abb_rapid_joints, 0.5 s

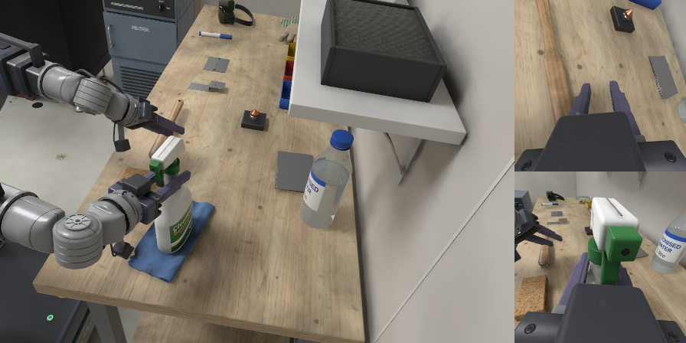R joints 13 82 82 76 -84 -88, 675 -77 188, 31 92 -23, 95 -32 0, 30. L joints -17 20 20 -45 -69 117, 599 168 87, 54 52 -66, 82 -15 55, 28. Torso joints 655. Camera 837 -596 714, -1 73 -68, 99 12 12
T_ROB_R: MoveAbsJ [12.8,82.0,82.0,76.4,-84.1,-88.4], vmax, fine, tool0;
T_ROB_R: g_MoveTo 30.0;
T_ROB_L: MoveAbsJ [-16.7,19.8,19.8,-44.8,-68.7,116.7], vmax, fine, tool0;
T_ROB_L: g_MoveTo 27.7;
Set_torso [655.2];

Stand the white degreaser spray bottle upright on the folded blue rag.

T_ROB_R: g_MoveTo 48.0;
